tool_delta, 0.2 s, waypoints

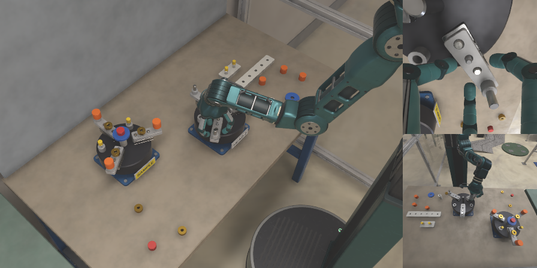R 49 1103 857, 4 100 -6, 32 -7 -95, 47, tips 0 -29 150, 34 20 153, -23 13 151. Camera 1221, 1 80 60, 100 -1 0

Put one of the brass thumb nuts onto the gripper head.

R500500500500500500516t500491502i502501500m489506501
